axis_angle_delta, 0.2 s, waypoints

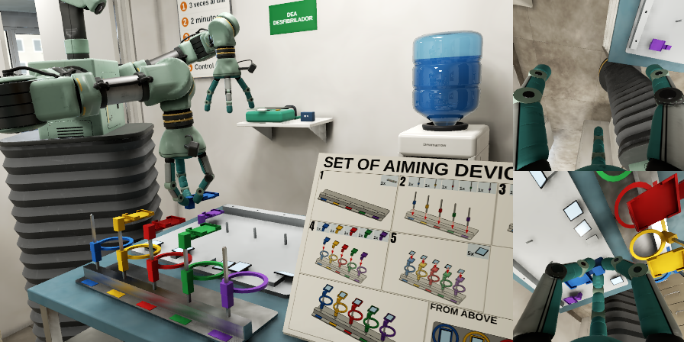R 354 -459 162, 4 2 -100, -98 17 -4, 14, tips 0 -15 146, 12 6 145, -14 8 146. L 448 64 307, 0 0 -100, 0 -100 0, 142, tips 0 82 147, 71 -41 147, -71 -41 147. Base. Camera 455 -1375 407, 4 98 -21, 100 -6 -6

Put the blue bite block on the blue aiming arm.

right position: -6.5 -0.5 1.3; rotation: 0.93 0.30 -0.23 0.8; gripper: 0.0; thumb: 0.0 0.7 -0.3; index: -0.7 -0.4 -0.4; middle: 1.0 -0.6 -0.6
left position: 0.0 0.0 0.0; rotation: 0.64 -0.77 -0.05 0.1
base: 0.0 0.0 0.0
